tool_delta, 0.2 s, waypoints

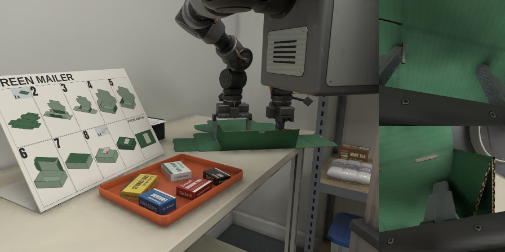R 301 283 972, 0 100 0, 8 0 -100, 0. L 152 293 1053, 0 100 0, 100 0 9, 109. Base. Camera 308, 0 23 97, 100 1 0

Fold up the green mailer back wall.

R494510501500500500501 L500500507500500500501 B500500500
